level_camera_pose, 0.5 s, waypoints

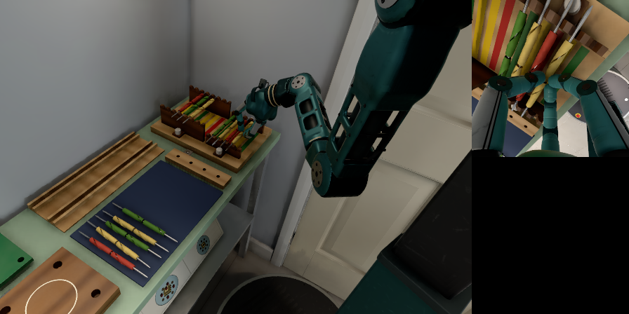R 92 592 767, -27 95 15, 82 31 -48, 4, tips 0 -17 151, 5 3 151, -8 4 150. Base. Camera 653, 7 67 74, 99 -10 0
R523648442473595515582531452004t500500500i500500500m500500500 B500500500

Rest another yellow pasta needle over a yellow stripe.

R523648442473595515582531452023t500498501i514508501m490506503
